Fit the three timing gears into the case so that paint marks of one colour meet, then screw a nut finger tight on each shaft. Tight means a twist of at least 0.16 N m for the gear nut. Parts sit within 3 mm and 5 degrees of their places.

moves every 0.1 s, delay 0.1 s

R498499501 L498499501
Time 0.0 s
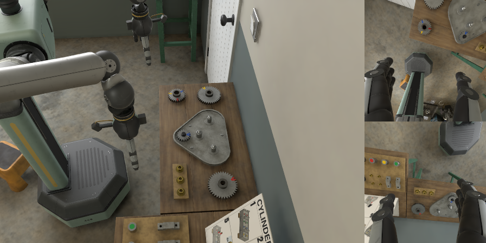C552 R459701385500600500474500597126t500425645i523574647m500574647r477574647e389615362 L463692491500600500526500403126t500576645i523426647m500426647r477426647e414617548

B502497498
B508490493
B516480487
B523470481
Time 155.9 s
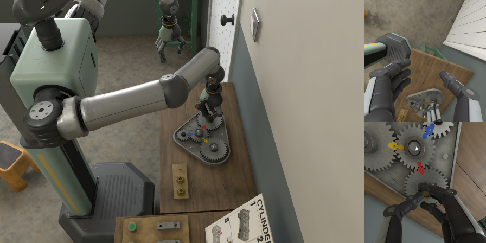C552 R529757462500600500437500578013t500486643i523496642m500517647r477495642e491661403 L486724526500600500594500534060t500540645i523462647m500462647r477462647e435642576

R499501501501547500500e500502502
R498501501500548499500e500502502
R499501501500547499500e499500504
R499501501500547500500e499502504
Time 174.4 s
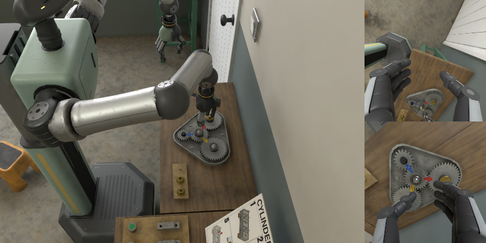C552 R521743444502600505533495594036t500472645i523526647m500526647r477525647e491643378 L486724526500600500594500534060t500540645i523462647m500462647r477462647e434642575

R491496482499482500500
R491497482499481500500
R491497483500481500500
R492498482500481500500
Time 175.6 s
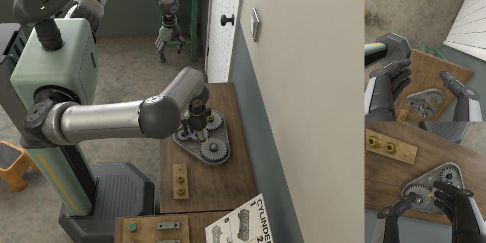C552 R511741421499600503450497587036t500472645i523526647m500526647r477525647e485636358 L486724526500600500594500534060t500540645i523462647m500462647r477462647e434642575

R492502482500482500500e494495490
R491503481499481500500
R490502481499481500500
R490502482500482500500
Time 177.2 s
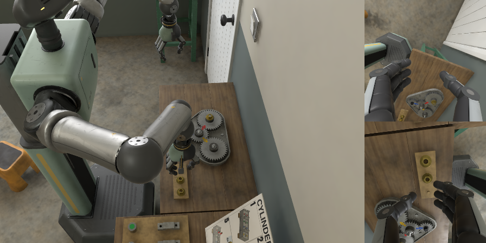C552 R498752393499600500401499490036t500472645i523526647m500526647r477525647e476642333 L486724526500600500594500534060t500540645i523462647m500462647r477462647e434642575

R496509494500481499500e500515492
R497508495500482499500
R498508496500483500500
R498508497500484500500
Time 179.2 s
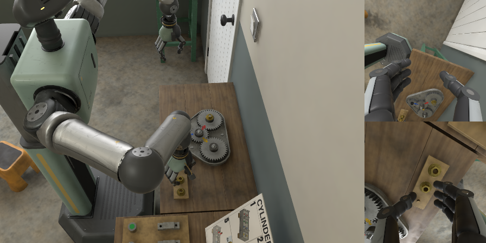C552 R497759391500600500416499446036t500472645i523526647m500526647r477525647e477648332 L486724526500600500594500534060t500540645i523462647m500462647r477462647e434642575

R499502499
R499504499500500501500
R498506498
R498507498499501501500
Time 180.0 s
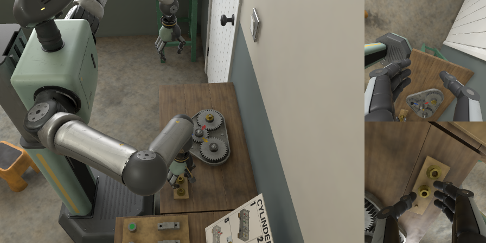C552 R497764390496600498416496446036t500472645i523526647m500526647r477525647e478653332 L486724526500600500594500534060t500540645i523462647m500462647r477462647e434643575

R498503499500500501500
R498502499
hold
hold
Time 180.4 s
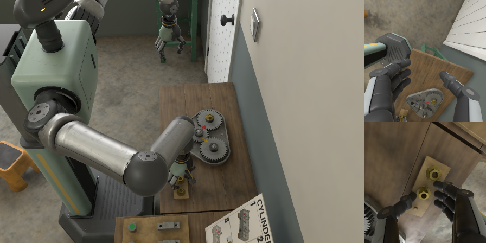C552 R496765390495600498416495446036t500472645i523526647m500526647r477525647e478653333 L486724526500600500594500534060t500540645i523462647m500462647r477462647e434642575

hold
R499499500t500504500i500497500m500496500r500496500
R500499501t500508500i500493500m500493500r500493500
Rt500511500i500490500m500490500r500490500
Rt500506500i500495500m500495500r500495500
Rt500506500i500495500m500495500r500495500
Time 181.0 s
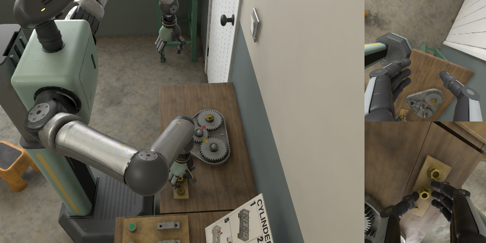C552 R497765390495600498416495446020t500481645i523518647m500518647r477517647e479653333 L486724526500600500594500534060t500540645i523462647m500462647r477462647e434642575

Rt500503499i500499500m500498500r500498500
Rt500506498i500497499m500497499r500496499
Rt500510496i500496498m500495498r500495498
Rt500510496i500495498m500494498
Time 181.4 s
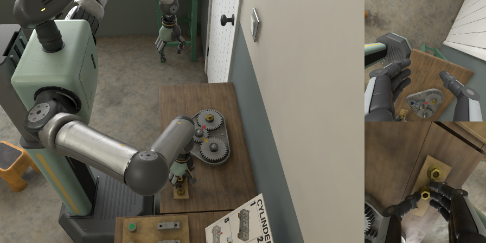C552 R497765390495600498416495446016t500483645i523515646m500517647r477514646e479653333 L486724526500600500594500534060t500540645i523462647m500462647r477462647e434642575

Rt500510496i500496499m500494498r500496499
Rm500493498
Ri500498500
Rt500508497
hold
Rt500507498
R499498499t500506498i500501500r500501500
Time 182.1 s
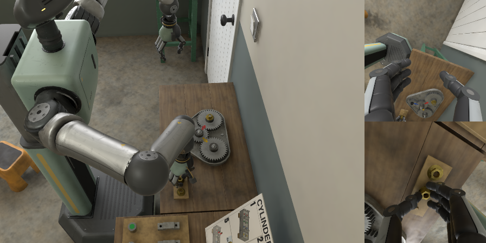C552 R497765390495600498416495446015t500485644i523511645m500517647r477510645e479653333 L486724526500600500594500534060t500540645i523462647m500462647r477462647e434642575

R499497500
R499495500t500505498m500494498
R499493499
R499491499
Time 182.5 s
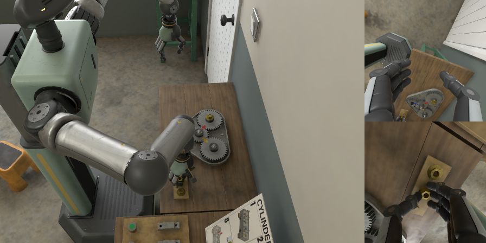C552 R497764390495600498416495446015t500485644i523511645m500517647r477511645e478652333 L486724526500600500594500534060t500540645i523462647m500462647r477462647e434642575

R499491500
R500492500500498499500
R500494500500496500500
R500493501500493500500
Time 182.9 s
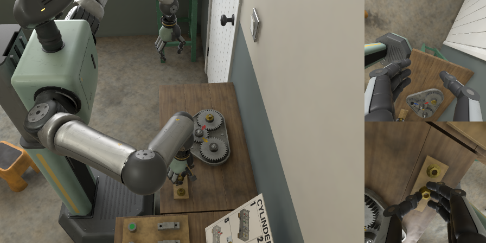C552 R497761390496600498417495444015t500485644i523511645m500517647r477511645e478651332 L486724526500600500594500534060t500540645i523462647m500462647r477462647e434642575

R500492502499491500500
R500490503499488500500
R500489505500486500500
R501487508500484500500
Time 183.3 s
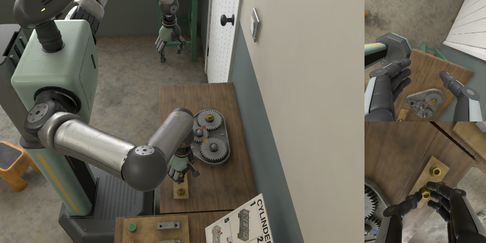C552 R497757392496600496427495432015t500485644i523511645m500517647r477511645e478648334 L486724526500600500594500534060t500540645i523462647m500462647r477462647e434642575

R502487510500482500500m500492497
R504487513500481500500
R505489515500482501500
R506490517500482501500
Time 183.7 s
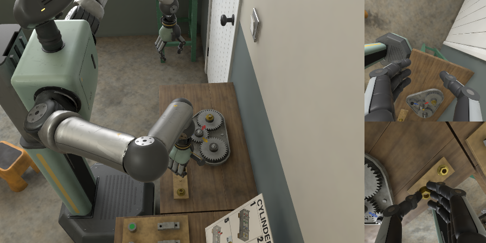C552 R499752397497600495447494415015t500485644i523511645m500517647r477511645e480644340 L486724526500600500594500534060t500540645i523462647m500462647r477462647e434642575

R507490518500482500500t500506498
R506491518499482500500
R506492518499482499500
R505493518500482500500
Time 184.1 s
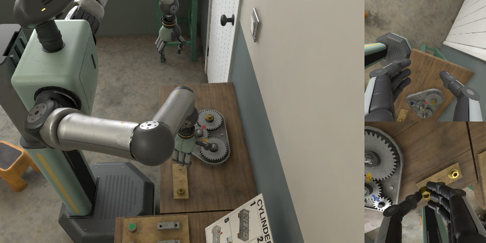C552 R502748405498600493473493404015t500485644i523511645m500517647r477511645e483640348 L486724526500600500594500534060t500540645i523462647m500462647r477462647e434642575

R506494518500482500500
R506495518500482500500
R506496519500482500500
R506497520500482500500e505494523
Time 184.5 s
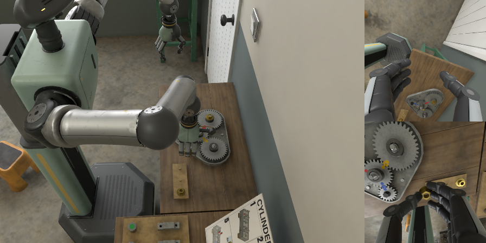C552 R505746413499600493500493400015t500485644i523511645m500517647r477511645e486638357 L486724526500600500594500534060t500540645i523462647m500462647r477462647e434642575

R507497520500482499500
R507498519500481499500t500505498
R507499518500482500500
R507499519500482500500
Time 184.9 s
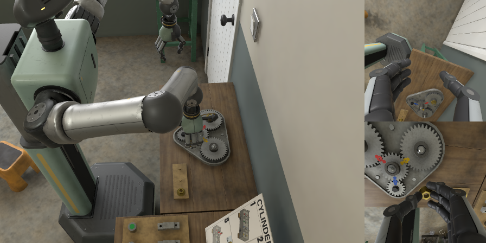C552 R508745422502600492528492404015t500485644i523511645m500517647r477511645e487636367 L486724526500600500594500534060t500540645i523462647m500462647r477462647e434642575

R506500520500482499500
R505501519500482499500
R505502519500482499500
R506503519500482500500
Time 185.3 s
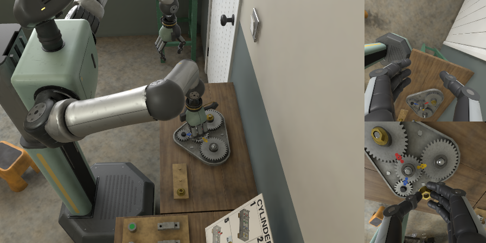C552 R511746431504600493553491416015t500485644i523511645m500517647r477511645e488636376 L486724526500600500594500534060t500540645i523462647m500462647r477462647e434642575

R506504518500481500500
R506505516500481499500
R504506514500482499500
R503507511500483500500
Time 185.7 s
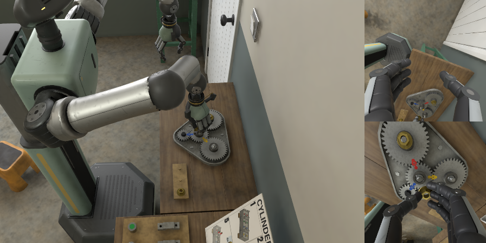C552 R515748439507600494575491434015t500485644i523511645m500517647r477511645e488637384 L486724526500600500594500534060t500540645i523462647m500462647r477462647e434642575

R503507508500485500500
R502507506501488499500
R500506504501490499500
R499505501500492500500
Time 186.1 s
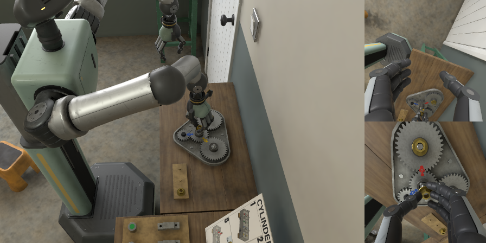C552 R516751443508600495587491451015t500485644i523511645m500517647r477511645e489638387 L486724526500600500594500534060t500540645i523462647m500462647r477462647e434642575

R500503499500495500500
R500501499
R499500499500499500500
hold
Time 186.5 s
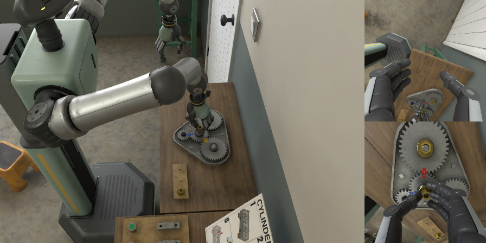C552 R516753443508600496590491457015t500485644i523511645m500517647r477511645e489639387 L486724526500600500594500534060t500540645i523462647m500462647r477462647e434642575

Rt500504499m500491497
hold
R498500499
R498501499
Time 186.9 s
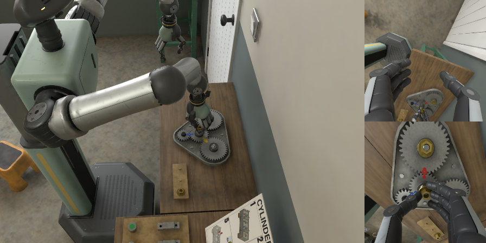C552 R516753443508600496590491458015t500484645i523511645m500517646r477511645e489639387 L486724526500600500594500534060t500540645i523462647m500462647r477462647e434642575

R498501499
R498501499t500504499m500493498
R498502499i500501501
Rr500501501
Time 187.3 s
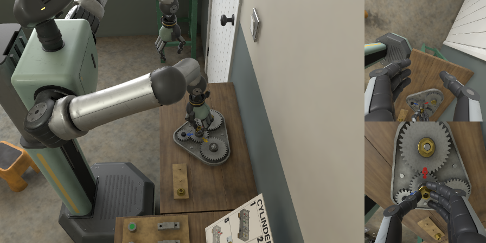C552 R516754443508600496590491458015t500484645i523511645m500517647r477511645e489639387 L486724526500600500594500534060t500540645i523462647m500462647r477462647e434642575

R499500499t500504499
Rt500503499m500495498
Ri500501500m500496499r500501500
Rt500502499
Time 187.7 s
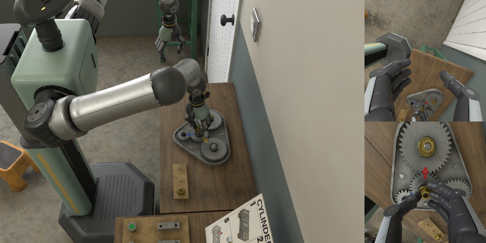C552 R516754443508600496590491458015t500484645i523513646m500517647r477512646e489640388 L486724526500600500594500534060t500540645i523462647m500462647r477462647e434642575

Rt500501499i500502500m500497499r500502500
R500500498501500500500
R500500498502500501500t500502499m500496499r500501500
R500499498502500502500t500505499i500498500m500495499r500498500
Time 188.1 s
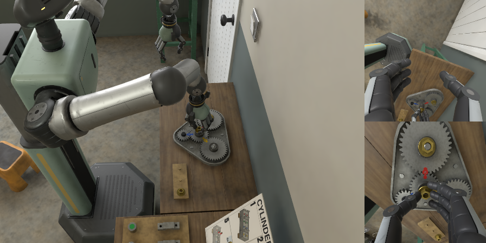C552 R516755443508600496590491457016t500483645i523514646m500517647r477514646e489640386 L486724526500600500594500534060t500540645i523462647m500462647r477462647e434642575

R500499499502500502500t500509497i500496499m500493498r500496499
R499500499502500501500t500510497m500492498r500496499
R499500499t500508497m500493497
R499500499t500504499i500499500m500493498r500499500
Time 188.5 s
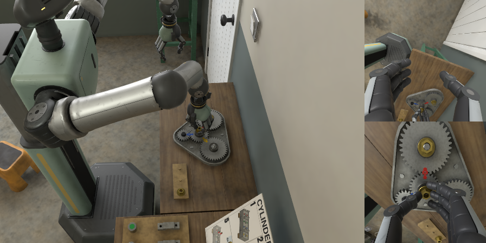C552 R516755443505600499590495457015t500486644i523511645m500518647r477510645e490640385 L486724526500600500594500534060t500540645i523462647m500462647r477462647e434642575

R499501499t500502500i500501501m500494498r500501501
R499502499t500501500i500502501r500502501
Rt500501500i500502501m500495499r500503501
R500500499t500501499i500502500
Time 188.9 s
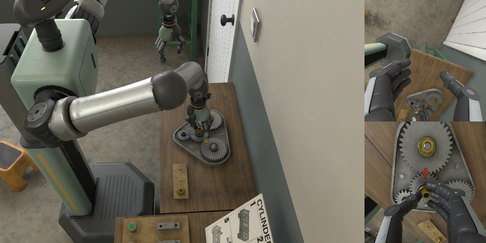C552 R516756443505600499590495457015t500484645i523512646m500517647r477511646e490641385 L486724526500600500594500534060t500540645i523462647m500462647r477462647e434642575

Rm500496499
Rm500497499
Rr500501500
R499500500
hold
R499500499500501500500t500503499m500496499
R499500499500503500500t500504499r500499500
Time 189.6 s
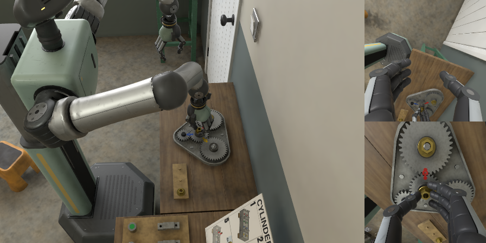C552 R516756443506600499590495457016t500483645i523513646m500517647r477513646e490641385 L486724526500600500594500534060t500540645i523462647m500462647r477462647e434642575

R500500499500507500500i500499500
R500500499500510500500m500495499
R499500499500513500500m500496499
R499501499500516500500t500503499
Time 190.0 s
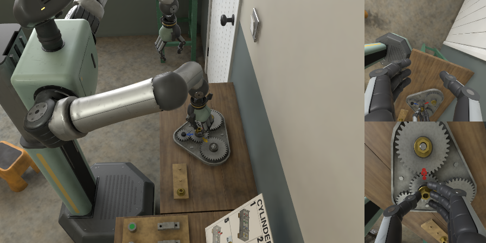C552 R516756443505600498585495447015t500484645i523513646m500517647r477513646e490642385 L486724526500600500594500534060t500540645i523462647m500462647r477462647e434642575

R500501499500518500500t500502499i500501500m500497499
R500501499500521500500r500501500
R500501500500524500500
R499501499500526500500e502506503
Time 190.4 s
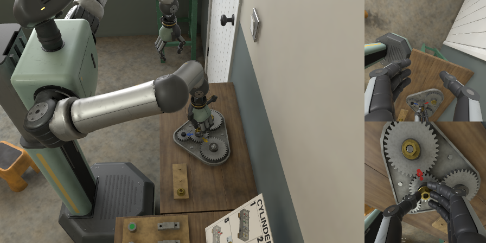C552 R516756443505600497566494425016t500483645i523513646m500517647r477513646e491645385 L486724526500600500594500534060t500540645i523462647m500462647r477462647e434642575

R499501499500528500500t500505499i500499500m500496499r500499500
R499501499500532500500t500506498m500495499r500498499
R500500500500534500500t500507498i500498500m500494498
R500500499500537500500t500505499i500499500
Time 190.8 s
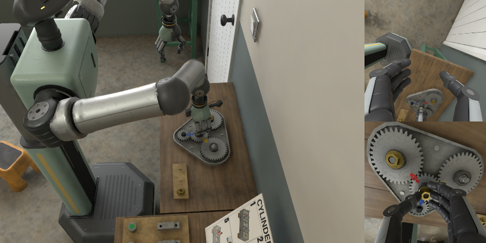C552 R516756443503600495527494404016t500484645i523513646m500517647r477512646e492648385 L486724526500600500594500534060t500540645i523462647m500462647r477462647e434642575

R500500499500540499500t500503499m500494498
R499500499500542499500t500502499i500501500m500495498r500501500
R499500499500543500500t500501500m500495499r500501501
R499500499500544500500e501505501
